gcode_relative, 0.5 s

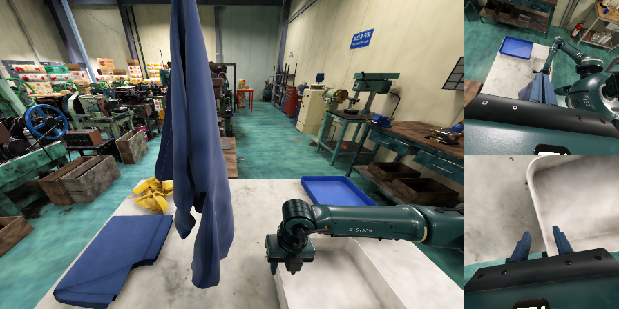R 356 -144 118, -1 0 -100, 1 -100 0, 44. L 422 85 743, 0 -77 -64, -100 0 0, 3. Base. Head 0 28. Camera 121 0 609, 88 0 -47, 0 -100 0

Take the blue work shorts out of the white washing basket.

T1 G91 G1 X2.4 Y2.7 Z-42.1 A0.0 B-0.4 C0.0 S38.6
T2 G91 G1 X0.0 Y0.0 Z0.0 A0.0 B0.0 C0.0 S0.1
